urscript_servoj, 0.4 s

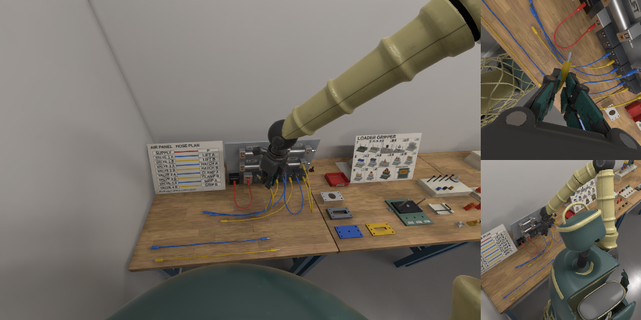R joints 147 16 31 130 -53 -32 18, 550 -60 315, 6 8 -100, 73 -68 -1, 12. Torso joints 757. Head 6 43. Camera 133 7 811, 73 7 -68, 10 -100 0
servoj([2.5650, 0.2737, 0.5340, 2.2710, -0.9200, -0.5655, 0.3184])
rq_move(229)
set_torso([0.757])
set_head([0.0985, 0.7508])

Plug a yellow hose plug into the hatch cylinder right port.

servoj([2.6127, 0.3479, 0.4013, 2.2603, -0.9111, -0.5799, 0.3638])
rq_move(255)
set_head([0.0964, 0.7492])
